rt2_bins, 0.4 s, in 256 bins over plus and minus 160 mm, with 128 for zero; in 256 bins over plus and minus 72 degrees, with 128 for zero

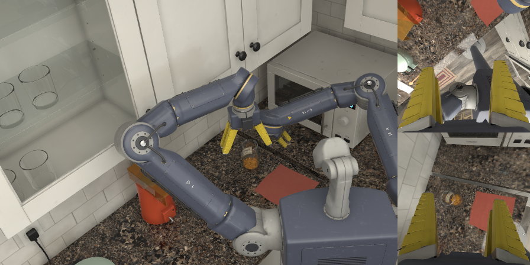R 599 118 249, 62 -7 -78, -51 -79 -33, 110. L 285 229 481, 0 0 -100, 18 -98 0, 110. Camera -776 249 1460, 76 9 -65, 1 -99 -12

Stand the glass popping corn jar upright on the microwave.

0 134 178 75 96 120 167 0 128 128 128 128 128 128 0
